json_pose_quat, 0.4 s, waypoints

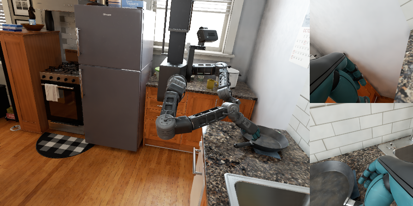R 495 -356 1041, 30 55 -78, 83 -56 -7, 48, tips 15 15 124, 21 79 125, 4 78 125, -12 79 122. L 481 31 1001, 18 19 -97, -68 -68 -26, 23, tips 14 -28 124, 21 -65 126, 4 -66 125, -13 -66 122. Base. Camera 99 -1400 1597, -14 91 -40, 98 19 7
{"right": {"position": [0.495, -0.356, 1.041], "rotation": [0.186, -0.838, -0.432, -0.277], "gripper": 0.048, "thumb": [0.015, 0.015, 0.124], "index": [0.021, 0.079, 0.125], "middle": [0.004, 0.078, 0.125], "ring": [-0.012, 0.079, 0.122]}, "left": {"position": [0.481, 0.031, 1.001], "rotation": [0.122, -0.916, 0.378, -0.049], "gripper": 0.023, "thumb": [0.014, -0.028, 0.124], "index": [0.021, -0.065, 0.126], "middle": [0.004, -0.066, 0.125], "ring": [-0.013, -0.066, 0.122]}, "base": [0.000, 0.000, 0.000]}

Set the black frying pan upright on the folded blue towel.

{"right": {"position": [0.471, -0.379, 1.075], "rotation": [0.187, -0.838, -0.432, -0.276], "ring": [-0.012, 0.078, 0.121]}, "left": {"thumb": [0.015, -0.028, 0.124], "index": [0.021, -0.066, 0.125], "middle": [0.004, -0.067, 0.125], "ring": [-0.012, -0.066, 0.122]}}
